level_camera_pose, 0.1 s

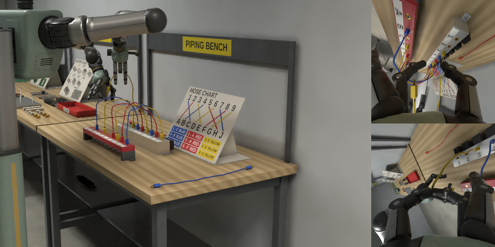R -309 262 2463, -8 74 67, 9 67 -73, 0, tips 0 -10 130, 23 78 145, 0 5 132, -23 77 145. L -378 411 2517, 36 83 -43, 65 11 76, 28, tips 0 24 145, 23 -102 129, 0 -22 147, -23 -102 129. Base. Camera 608, 0 21 98, 100 0 0
R423566866492574567509567427000t500500500i500500500m500500500r500500500 L405603879536583457565511576028t500500500i500500500m500500500r500500500 B500500500

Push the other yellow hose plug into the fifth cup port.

R423566866492574567509567427001t500505497m500492495 L402592875537585463553513584028m500500499
